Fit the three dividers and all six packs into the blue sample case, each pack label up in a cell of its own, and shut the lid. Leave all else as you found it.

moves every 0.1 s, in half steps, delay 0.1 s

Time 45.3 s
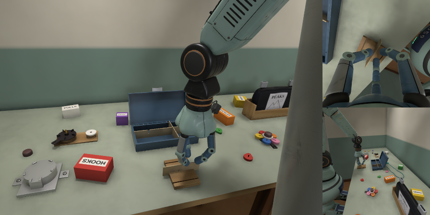C527 R525585344500600500526500403019t500482647i516508646m485508647e565456304

hold
R500504500
R502508501
R502514501500498500500
R500516500
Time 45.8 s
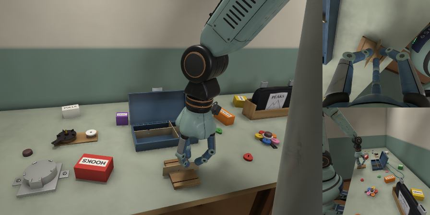C527 R526586344500600500526500403019t500482647i516508646m485508647e565457305

R501518498
R502518499
R502514501
R500508500
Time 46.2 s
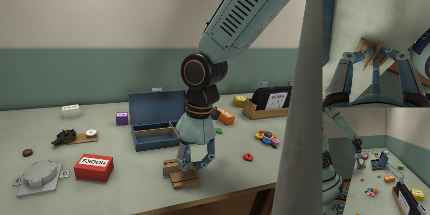C527 R526590344500600500527500404019t500482647i516508646m485508647e563457308

R500504500
hold
hold
Rt500505500i496498500m504498500
hold
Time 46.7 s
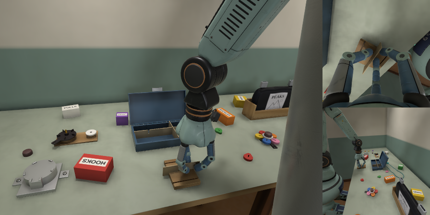C527 R526591344500600500527500404019t500482647i516508646m485508647e562458309

Rt500505500i496498500m505498500
Rt500505500i495498500m505497500
Rt500505500i496498500m505497500
Rt500505500i496498500m505497500
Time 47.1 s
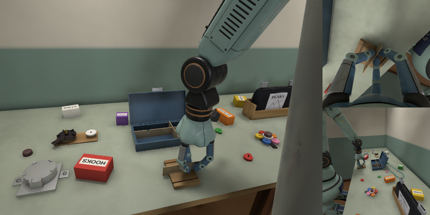C527 R526591344500600500527500404009t500488647i511506647m490506647e562458309

Rt500500499i495497500m501499500
Rt500500499
Ri495496499
Rt500514494i486492491m516490490
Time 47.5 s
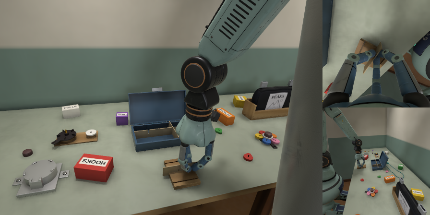C527 R526591344500600500527500404004t500489647i507505648m492505647e562458309

Rt500525485i475485477m529483476
Rt500532477i467480465m537479464
Rt500530478m535479465
hold
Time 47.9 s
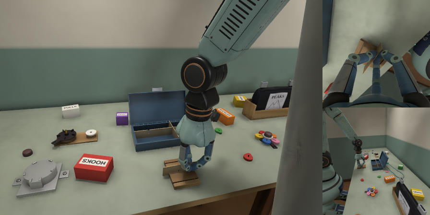C527 R526591344500600500527500404000t500492646i505504646m495504646e562458309

Rt500529479m534480466
hold
R500496500
R500492500
R501486498
R501482498
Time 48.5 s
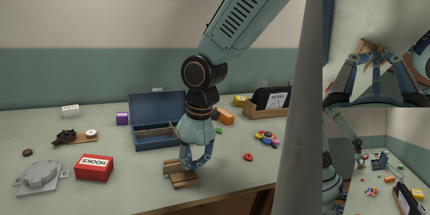C527 R526590344500600500527500404000t500492646i505504646m495504646e562457308

R500478500
R500474500500498500500
R500472500
R500474500
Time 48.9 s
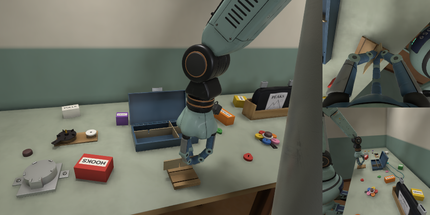C527 R526585344500600500527500404000t500492646i505504646m495504646e566456304

R500480500
R500484500
hold
hold
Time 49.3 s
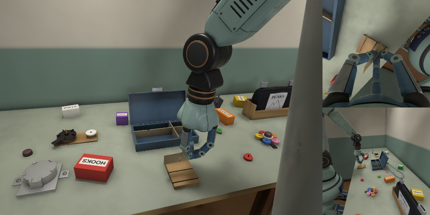C527 R526581344500600500527500404000t500492646i505504646m495504646e569456301

hold
R497500505500506500500
R491500510500514500500
R486500515500522500500
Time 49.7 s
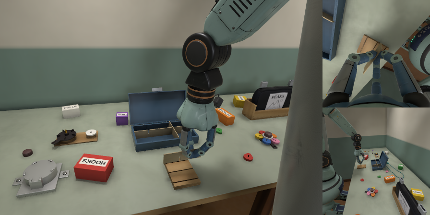C527 R526581344500600500524500403000t500492646i505504646m495504646e568456301

R483500518500530500500
R480500522500534500500
R479500523500534500500
R480500522502536501500
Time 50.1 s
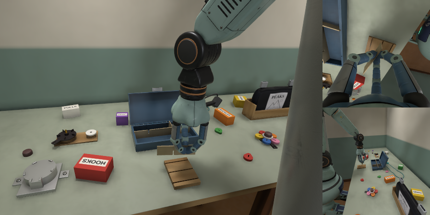C527 R521581349500600500499500400000t500492646i505504646m495504646e564457306

R480498522502536501500
R479498523499536502500
R479500523499536502500
R480500522500536500500
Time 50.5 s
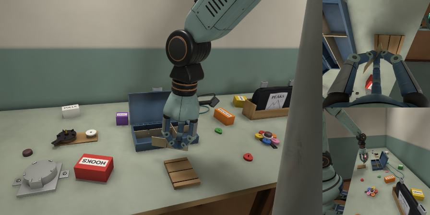C527 R516580354500600500471500404000t500492646i505504646m495504646e561458309

R480498522500536500500
R479498523500536500500
R477498523502536501500
R478500521502536501500
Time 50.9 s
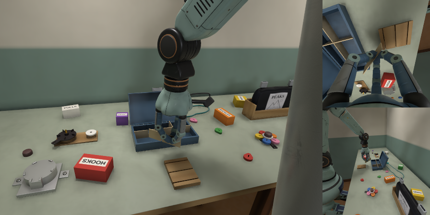C527 R512580358500600500449500414000t500492646i505504646m495504646e559459312

R478500521499536502500
R477500523499536502500
R479500523500536500500
R480498522500534500500
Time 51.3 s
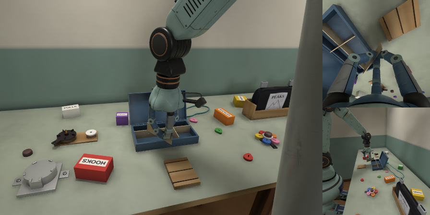C527 R507580363499600500428499431000t500492646i505504646m495504646e555461316

R480498522499534502500
R479500523499536502500
R479500523500536500500
R480502522500536500500
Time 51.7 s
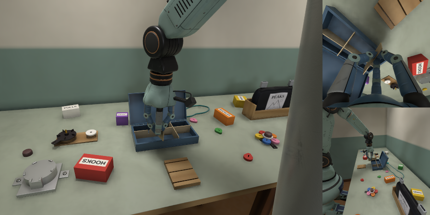C527 R503580368499600500412499453000t500492646i505504646m495504646e552463319

R480506522500534500500
R482510520501524502500
R483512518501512502500
R488508513
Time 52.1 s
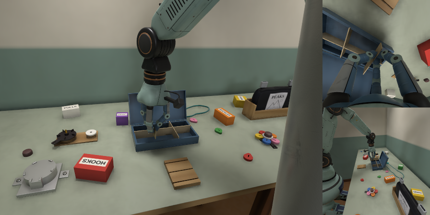C527 R499581373498600500404498472000t500492646i505504646m495504646e548465323

R494506509500502500500
hold
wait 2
R499502502
R499506502
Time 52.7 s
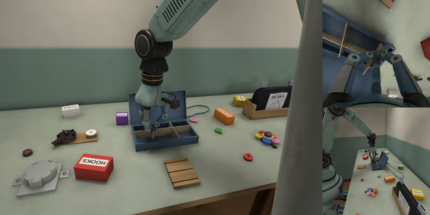C527 R497582374498600500404498474000t500492646i505504646m495504646e546467325

R499508502
R499508502
R499508502
R499506502
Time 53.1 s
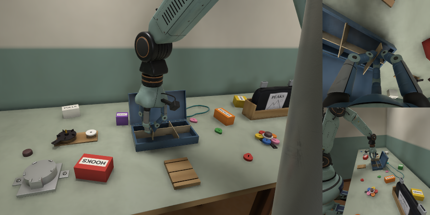C527 R497584375498600500404498474000t500492646i505504646m495504646e546467326

hold
hold
hold
hold
hold
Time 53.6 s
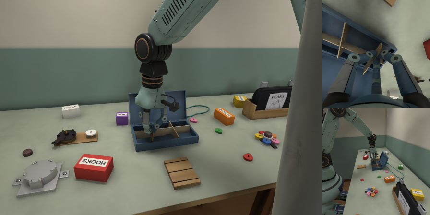C527 R497585375498600500404498474000t500492646i505504646m495504646e546467326

R501500498
hold
R501502498
R501504498
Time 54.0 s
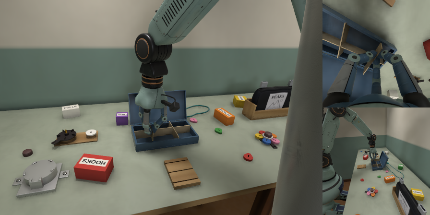C527 R497585375498600500404498474000t500492646i505504646m495504646e546467326

R500504500
R500504500
R500506500
R500506500
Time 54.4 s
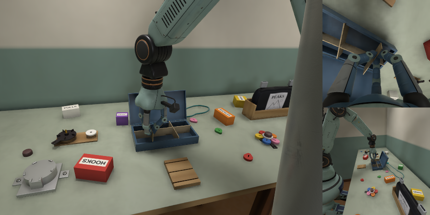C527 R497585374498600500404498474000t500492646i505504646m495504646e545468326

R500504500
R500504500
hold
R500500500
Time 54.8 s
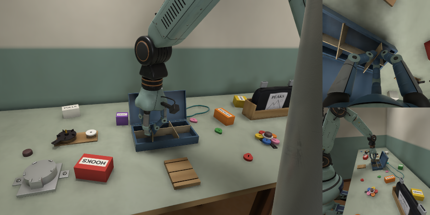C527 R497586375498600500404498474000t500492646i504504645m495504646e545468327

hold
hold
hold
R500500500
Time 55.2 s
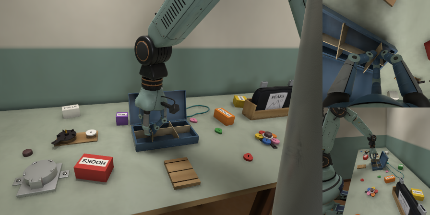C527 R497586375498600500404498474000t500492646i504504645m495504646e545468327

hold
hold
hold
R499500502
hold
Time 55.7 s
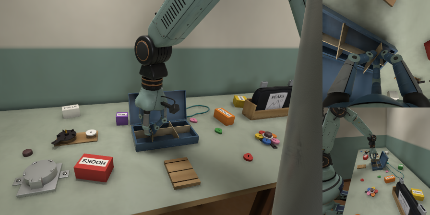C527 R497586375498600500404498474000t500492646i504504646m495504646e545468327

hold
R499500502
hold
hold
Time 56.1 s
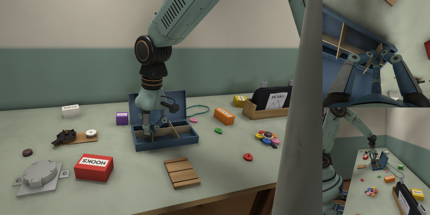C527 R497586375498600500404498474000t500492646i505504646m495504646e545468327

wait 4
R499502502
R500504500
R500504500
R500506500
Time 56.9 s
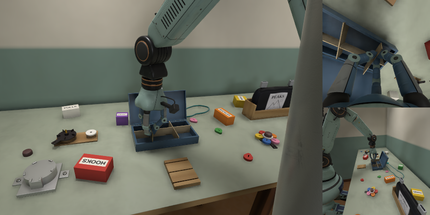C527 R497586375498600500404498474000t500492646i505504646m495504646e545468327

R500508500
R500508500
R500508500
R500508500
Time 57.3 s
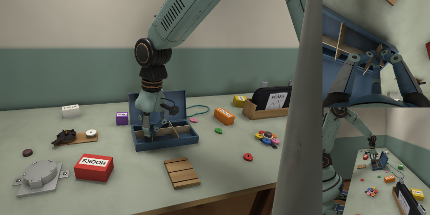C527 R497587375498600500404498474000t500492646i505504646m495504646e544468327

R500508500
R500510500
R499510502
R499508502
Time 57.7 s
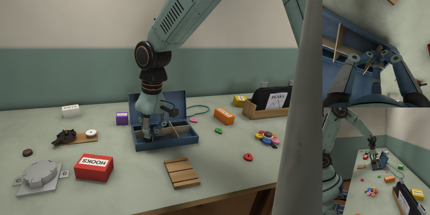C527 R497589375498600500404498474000t500492646i505504646m495504646e544469328

hold
R499504502
R499506502
R499506502
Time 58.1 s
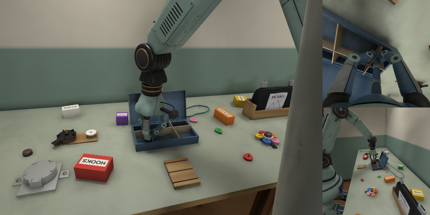C527 R497591375498600500404498474000t500492646i505504646m495504646e543470329

R499504502
R500504500
hold
hold
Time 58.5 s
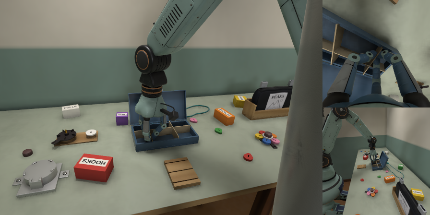C527 R497591375498600500404498474000t500492646i505504646m495504646e543470329

Rt500519489i478487483m523486482
Rt500503499i496497498m504497498
Rt500498500i501501500m499501500
Rt500496500i503502500m497502500
Rt500496499i503501499m497501499
Ri502501499
Rt500499500
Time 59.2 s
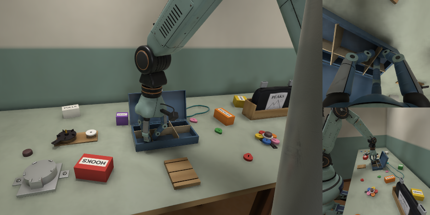C527 R497592375498600500404498474005t500488646i508506646m493506646e543470329

Rt500501500i501500500m498501500
Rm497501501
hold
hold
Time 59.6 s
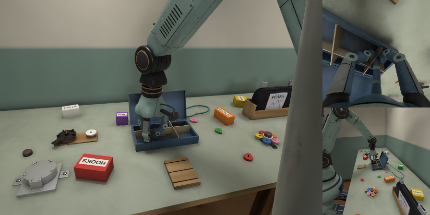C527 R497592375498600500404498474005t500488646i509506645m492506645e543470329

Ri501500500m496500501
R499502502
hold
Ri501500501m496501502
R499498502m495501502
R500494500
R500488500
R499480502
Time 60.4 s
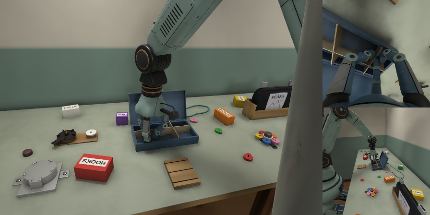C527 R497590375498600500404498474008t500488646i510507646m489507646e543469329

R499476502i499500499m499500500
R500476500t500499501i501500500
R500480500
Rt500498501i502501501
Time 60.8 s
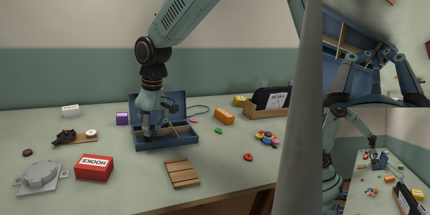C527 R497586375498600501404498474009t500488646i510506646m488507647e545468327

R500498500t500499500
Ri502500500
hold
R502494499t500491500i509504500m492505500
R507482496t500479500i518511500m482511500
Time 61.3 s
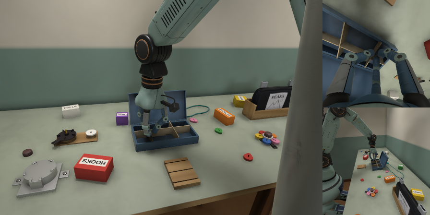C527 R497585375498600500404498474013t500485647i513507646m487507646e546467326

R519466492500498500500t500469500i528516500m472516500
R534450490500496500500t500473500i525515500m475514500
R552450497t500483500
R569468512499496498500
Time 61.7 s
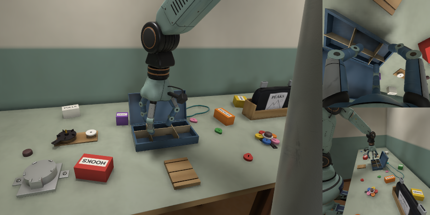C527 R504575374498600501404498472076t500454647i540523647m460523647e553463320

R582488526499496498500
R585498531499496498500
R587498531501496498500
R587500529501496498500
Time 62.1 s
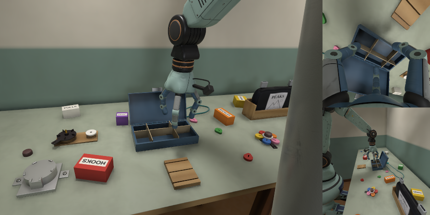C527 R520574379498600500405498469081t500451647i542525646m458524646e557461318

R589502530501496498500
R588500534501496498500
R586500535501496498500
R586502535501496498500
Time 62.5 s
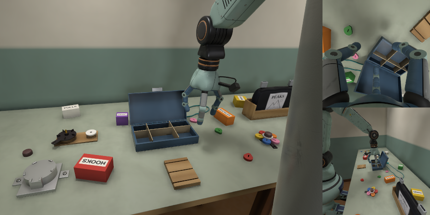C527 R540574386498600500406498466082t500451647i542525646m458524646e561461318

R584506541501496498500
R575510551501496498500
R567514561501496498500
R557518573501496496500
